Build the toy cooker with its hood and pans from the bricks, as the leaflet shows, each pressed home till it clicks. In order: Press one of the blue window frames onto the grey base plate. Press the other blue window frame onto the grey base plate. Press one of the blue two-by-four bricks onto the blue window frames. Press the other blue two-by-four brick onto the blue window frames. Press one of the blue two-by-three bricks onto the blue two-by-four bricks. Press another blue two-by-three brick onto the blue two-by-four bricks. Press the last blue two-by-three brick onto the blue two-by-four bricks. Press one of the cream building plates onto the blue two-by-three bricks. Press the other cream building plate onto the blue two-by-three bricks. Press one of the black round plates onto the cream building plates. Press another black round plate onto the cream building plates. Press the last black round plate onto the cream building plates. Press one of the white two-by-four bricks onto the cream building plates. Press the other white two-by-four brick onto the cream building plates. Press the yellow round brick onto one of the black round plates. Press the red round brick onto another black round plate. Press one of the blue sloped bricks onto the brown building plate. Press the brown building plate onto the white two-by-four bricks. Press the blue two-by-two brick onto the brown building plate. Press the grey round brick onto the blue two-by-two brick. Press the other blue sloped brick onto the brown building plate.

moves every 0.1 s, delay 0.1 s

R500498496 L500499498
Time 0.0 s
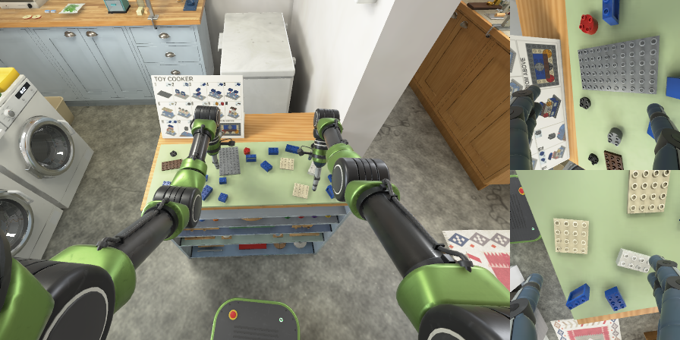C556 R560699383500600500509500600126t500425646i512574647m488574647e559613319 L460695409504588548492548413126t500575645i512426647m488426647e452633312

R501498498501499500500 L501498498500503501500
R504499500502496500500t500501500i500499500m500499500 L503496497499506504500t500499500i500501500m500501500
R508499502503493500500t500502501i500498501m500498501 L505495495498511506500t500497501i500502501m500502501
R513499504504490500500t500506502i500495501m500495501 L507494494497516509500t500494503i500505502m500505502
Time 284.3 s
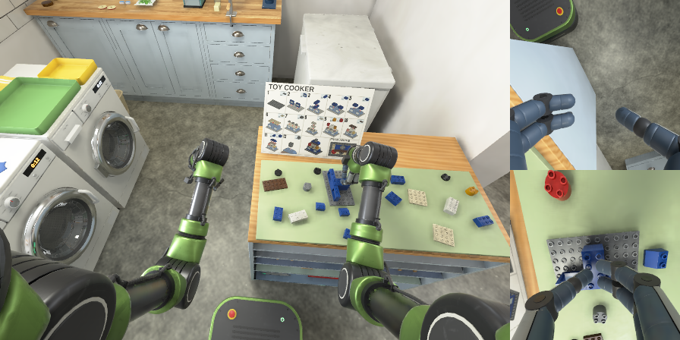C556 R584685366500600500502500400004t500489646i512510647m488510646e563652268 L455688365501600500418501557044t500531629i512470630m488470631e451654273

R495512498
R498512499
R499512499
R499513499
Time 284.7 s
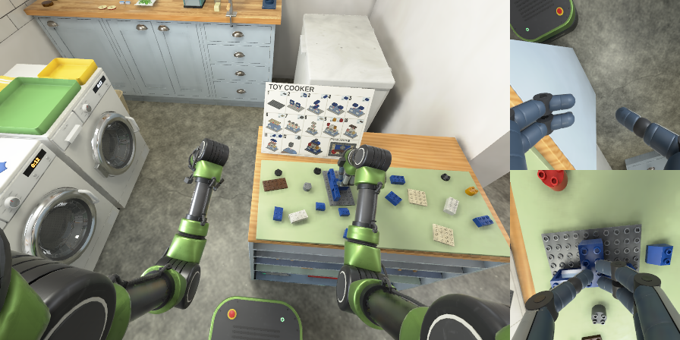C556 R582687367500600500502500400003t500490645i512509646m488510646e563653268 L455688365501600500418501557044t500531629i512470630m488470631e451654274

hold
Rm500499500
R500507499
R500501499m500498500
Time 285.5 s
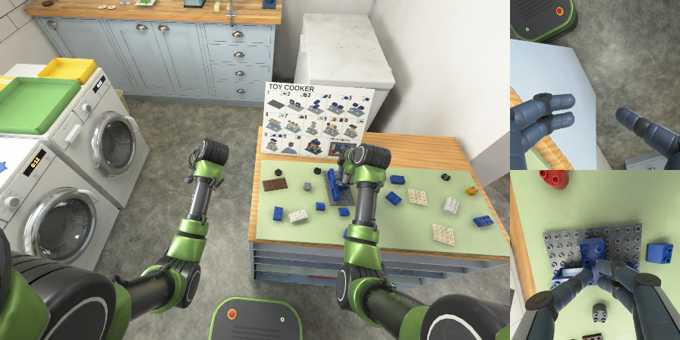C556 R581686367500600499502499400003t500489646i512510647m488509646e562653268 L455688365501600500418501557044t500531629i512470630m488470631e451654273

Rt500501500
Rm500501500
hold
R500499500
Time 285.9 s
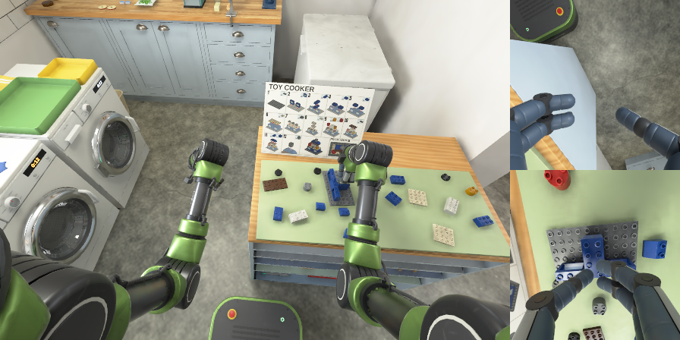C556 R581683367500600500502500400003t500490646i512510647m488509646e563652269 L455688365501600500418501557044t500531629i512470630m488470631e451654273

hold
hold
hold
hold
R499499499
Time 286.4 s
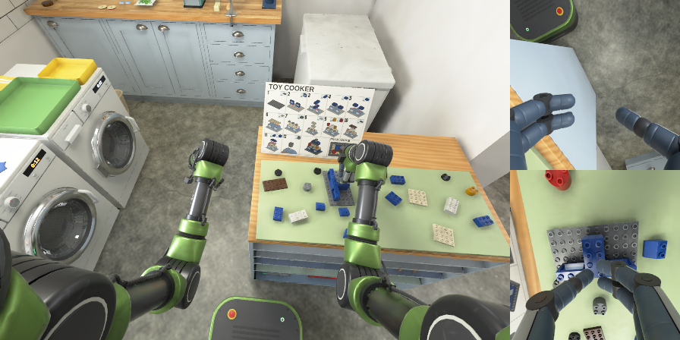C556 R581683367500600500502500400003t500490646i512510647m488510646e563652269 L455688365501600500418501557044t500531629i512470630m488470631e451654273

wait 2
R494498496500496500500
R487497493500491500500
R478497488500485500500
R470496484500481500500t500496500i500504499m500503500
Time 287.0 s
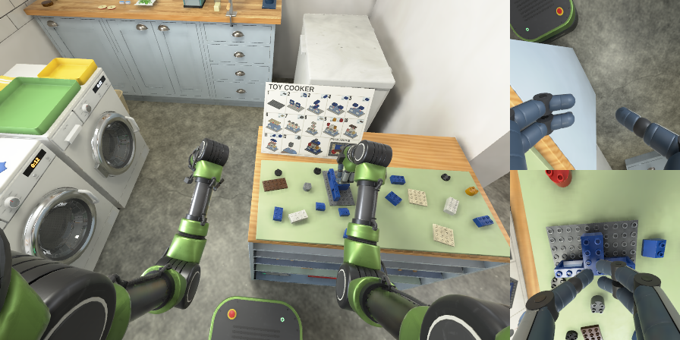C556 R578682366500600500508500400003t500490646i512510647m488510646e562653267 L455688365501600500418501557044t500531629i512470630m488470631e451654273

R466497482500478500500t500488500i500512499m500512500
R464497482500477500500t500482500i500518500m500518500
R464499482500477500500
R464501482500477500500
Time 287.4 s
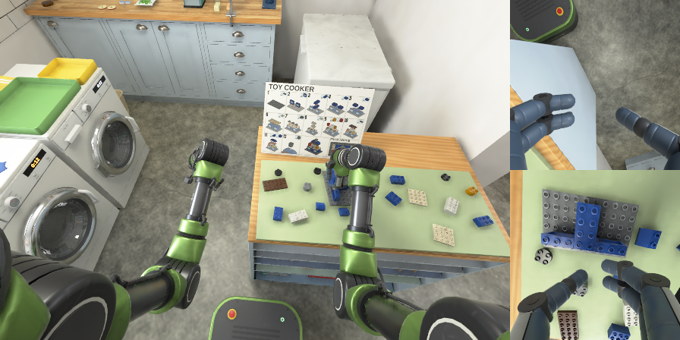C556 R569682361501600500530499404023t500479646i512519646m488519646e560654264 L455688365501600500418501557044t500531629i512470630m488470631e451654273

R463502482500477501500
R462502482500477501500m500501500
R462503482500476501500
R462504482500476500500
